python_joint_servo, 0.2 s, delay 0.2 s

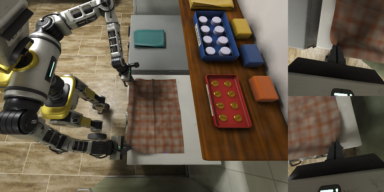R joints -3 11 12 124 17 -89 -3, 422 -307 898, 56 1 -83, 0 -100 -1, 2. L joints 96 33 -123 115 -118 60 -89, 425 127 897, 30 0 -95, 0 -100 0, 2. Torso joints 468. Camera 498 -315 1701, 1 37 -93, 100 0 1
right.servo_j([-0.051, 0.194, 0.217, 2.172, 0.290, -1.553, -0.060])
right.gripper.move(0.002)
left.servo_j([1.681, 0.582, -2.148, 2.000, -2.057, 1.046, -1.547])
left.gripper.move(0.002)
torso.move(0.468)

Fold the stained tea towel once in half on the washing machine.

right.servo_j([0.033, 0.201, 0.209, 2.160, 0.286, -1.585, -0.054])
right.gripper.move(0.006)
left.servo_j([1.733, 0.586, -2.116, 1.956, -1.964, 1.052, -1.636])
left.gripper.move(0.005)
